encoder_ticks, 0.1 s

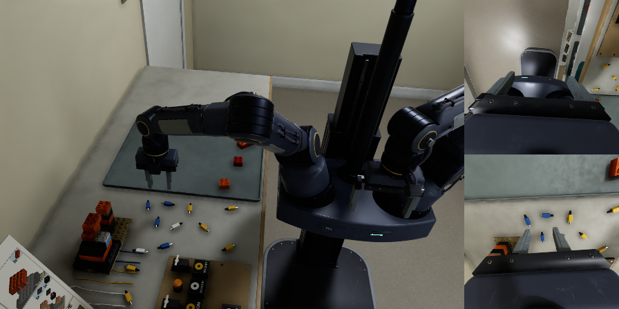R joints 12 41 -96 103 51 66 59, 151 -588 102, 0 0 -100, -6 100 0, 46. L joints -42 20 10 100 -16 78 58, 308 -21 264, 0 0 -100, 0 -100 0, 110. Torso joints 479. Base. Camera 945 -304 906, -77 -7 -64, -12 99 4
2184,2516,960,3217,2623,2798,2723,46,1566,2274,2159,3182,1867,2930,2706,110,479,0,0,2048

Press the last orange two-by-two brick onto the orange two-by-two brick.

2114,2475,905,3345,2608,2730,2633,46,1566,2273,2159,3182,1867,2930,2705,110,479,0,0,2048
